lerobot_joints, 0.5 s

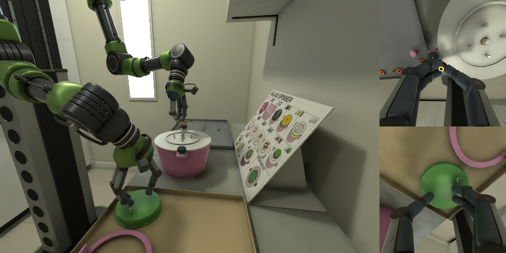R joints 13 4 76 39 -65 104, 511 -258 50, 0 0 -100, -64 -77 0, 34, tips 0 -26 145, 12 25 146, -12 25 146. L joints -15 12 87 32 -95 99, 517 61 164, 2 14 -99, -18 -97 -14, 3, tips 0 11 145, 12 -10 147, -12 -9 147. Torso joints 800. Base. Camera 727 -580 336, -24 93 -29, 97 25 -1
{"right_j1.pos": 13.3, "right_j2.pos": 3.9, "right_j3.pos": 76.2, "right_j4.pos": 39.1, "right_j5.pos": -65.5, "right_j6.pos": 104.1, "right_grip.pos": 27, "right_thumb_x.pos": 0.0, "right_thumb_y.pos": -25.7, "right_thumb_z.pos": 145.1, "right_index_x.pos": 11.5, "right_index_y.pos": 24.9, "right_index_z.pos": 146.3, "right_middle_x.pos": -11.5, "right_middle_y.pos": 25.2, "right_middle_z.pos": 146.3, "left_j1.pos": -15.4, "left_j2.pos": 11.8, "left_j3.pos": 86.8, "left_j4.pos": 32.0, "left_j5.pos": -94.6, "left_j6.pos": 98.9, "left_grip.pos": 3, "left_thumb_x.pos": 0.0, "left_thumb_y.pos": 10.9, "left_thumb_z.pos": 145.3, "left_index_x.pos": 11.5, "left_index_y.pos": -9.8, "left_index_z.pos": 147.1, "left_middle_x.pos": -11.5, "left_middle_y.pos": -9.1, "left_middle_z.pos": 146.9, "t1.pos": 799.8, "forward.pos": 0.0, "left.pos": 0.0, "turn_left.pos": 0.0}

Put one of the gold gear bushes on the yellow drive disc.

{"right_j1.pos": 13.5, "right_j2.pos": 3.8, "right_j3.pos": 76.3, "right_j4.pos": 39.4, "right_j5.pos": -65.5, "right_j6.pos": 103.7, "right_grip.pos": 27, "right_thumb_x.pos": 0.0, "right_thumb_y.pos": -25.2, "right_thumb_z.pos": 145.4, "right_index_x.pos": 11.5, "right_index_y.pos": 24.2, "right_index_z.pos": 145.9, "right_middle_x.pos": -11.5, "right_middle_y.pos": 24.6, "right_middle_z.pos": 146.4, "left_j1.pos": -20.0, "left_j2.pos": 18.8, "left_j3.pos": 75.7, "left_j4.pos": 32.2, "left_j5.pos": -90.9, "left_j6.pos": 96.8, "left_grip.pos": 0, "left_thumb_x.pos": 0.0, "left_thumb_y.pos": 7.8, "left_thumb_z.pos": 144.3, "left_index_x.pos": 11.5, "left_index_y.pos": -6.3, "left_index_z.pos": 145.8, "left_middle_x.pos": -11.5, "left_middle_y.pos": -6.5, "left_middle_z.pos": 145.3, "t1.pos": 799.8, "forward.pos": 0.1, "left.pos": -0.1, "turn_left.pos": 0.0}
